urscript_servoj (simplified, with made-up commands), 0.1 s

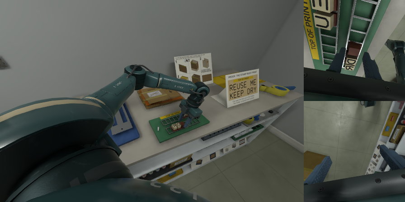R joints -4 110 27 126 -61 96 -137, 306 -329 1148, 0 0 -100, 0 100 0, 110. L joints 88 33 -101 79 -84 90 23, 489 199 921, -23 9 -97, -39 -92 0, 40. Torso joints 430. Base. Head 44 38. Camera 92 60 1370, 57 55 -61, 70 -72 0
right: servoj([-0.0642, 1.9179, 0.4670, 2.1946, -1.0576, 1.6689, -2.3967])
right: rq_move(0)
left: servoj([1.5295, 0.5702, -1.7706, 1.3855, -1.4618, 1.5690, 0.4052])
left: rq_move(163)
set_torso([0.430])
set_base([0.000, 0.000, 0.0000])
set_head([0.7688, 0.6618])

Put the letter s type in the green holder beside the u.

right: servoj([-0.0643, 1.9195, 0.4681, 2.1957, -1.0562, 1.6680, -2.3951])
left: servoj([1.5772, 0.6566, -1.7606, 1.4852, -1.4436, 1.6036, 0.5424])
set_head([0.7662, 0.6619])
